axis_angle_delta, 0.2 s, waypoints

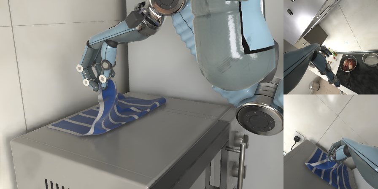R 439 -573 1379, 1 -1 -100, 67 -74 1, 0, tips 16 86 124, 26 98 127, 7 99 126, -11 93 122, -28 96 106. L 514 -19 1519, 0 0 -100, -100 0 0, 108, tips 16 -23 126, 25 -155 127, 7 -155 127, -11 -156 122, -28 -156 103. Camera 485 45 1523, -21 -94 -27, -98 22 -2

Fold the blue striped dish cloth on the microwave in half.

right position: -2.2 1.6 -1.0; rotation: 0.63 0.77 0.02 0.6; thumb: 0.2 1.6 -0.8; index: -0.3 -1.4 -0.5; middle: -0.1 -0.8 -0.2; ring: 0.0 0.0 0.0; little: 0.0 0.1 0.0
left position: 0.0 0.0 0.0; rotation: -0.16 -0.92 0.35 0.1
